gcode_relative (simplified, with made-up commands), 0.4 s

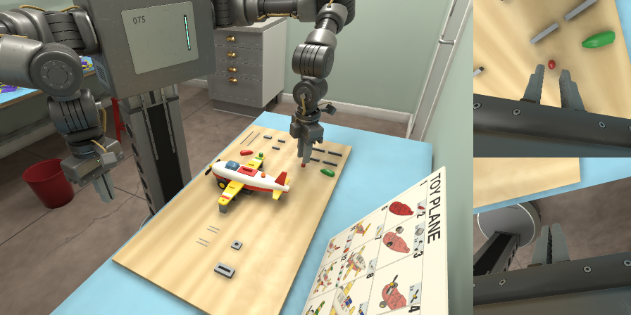R 401 -324 931, 0 1 -100, 39 -92 0, 3. L 512 209 851, 0 -1 -100, 92 -38 1, 24. Camera 986 -390 1364, -67 49 -56, 62 79 -4

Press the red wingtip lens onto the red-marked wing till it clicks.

T1 G91 G1 X-0.1 Y-1.8 Z-0.2 A0.0 B0.0 C0.0 S6.7
